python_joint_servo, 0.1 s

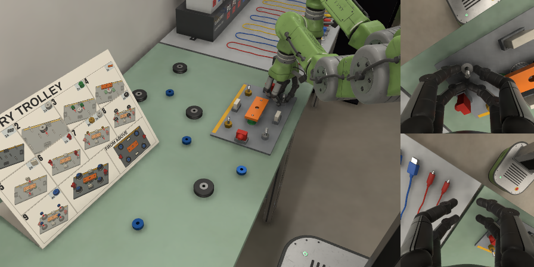R joints 40 -23 60 69 129 135 -33, 364 -436 84, -1 0 -100, -54 84 0, 34, tips 18 -25 146, 18 25 146, -18 24 146, -18 -24 147. L joints -55 39 1 49 146 108 81, 390 -254 22, 0 0 -100, 51 86 0, 19, tips 18 17 146, 18 -18 146, -18 -8 143, -18 8 142. Torso joints 817. Base. Camera 203 726 785, 31 -65 -69, -90 -44 0
right.servo_j([0.697, -0.395, 1.051, 1.196, 2.259, 2.358, -0.575])
right.gripper.move(0.034)
right.move_thumb(0.018, -0.025, 0.146)
right.move_index(0.018, 0.025, 0.146)
right.move_middle(-0.018, 0.024, 0.146)
right.move_ring(-0.018, -0.024, 0.147)
left.servo_j([-0.968, 0.677, 0.022, 0.854, 2.544, 1.882, 1.406])
left.gripper.move(0.019)
left.move_thumb(0.018, 0.017, 0.146)
left.move_index(0.018, -0.018, 0.146)
left.move_middle(-0.018, -0.008, 0.143)
left.move_ring(-0.018, 0.008, 0.142)
torso.move(0.817)
base.move(0.000, 0.000, 0.000)

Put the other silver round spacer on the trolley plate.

right.move_middle(-0.018, 0.025, 0.146)
left.servo_j([-0.967, 0.676, 0.021, 0.854, 2.546, 1.879, 1.406])
left.gripper.move(0.027)
left.move_thumb(0.018, 0.022, 0.146)
left.move_index(0.018, -0.024, 0.146)
left.move_middle(-0.018, -0.015, 0.144)
left.move_ring(-0.018, 0.015, 0.144)
